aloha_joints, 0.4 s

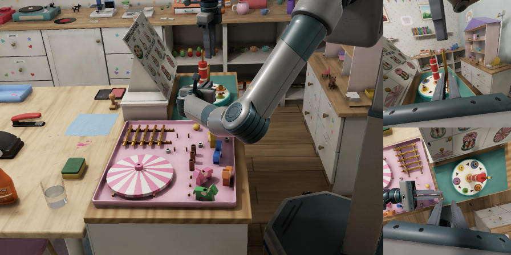R joints 78 2 -81 92 -102 99 81, 542 111 1038, 0 0 -100, 11 -99 1, 26. L joints 15 46 -40 95 136 -43 82, 537 141 920, 26 -96 -13, -97 -26 0, 9. Torso joints 824. Base. Camera -224 1376 1570, 49 -71 -50, -84 -54 -5
[0.264, 0.806, -0.700, 1.655, 2.373, -0.758, 1.431, 0.07, 1.359, 0.034, -1.413, 1.597, -1.788, 1.726, 1.414, 0.20, 0.824, 0.000, 0.000, 0.000]

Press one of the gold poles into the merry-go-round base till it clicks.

[0.221, 0.714, -0.636, 1.590, 2.451, -0.853, 1.317, 0.00, 1.364, 0.014, -1.421, 1.599, -1.779, 1.719, 1.312, 0.20, 0.824, 0.000, 0.000, 0.000]
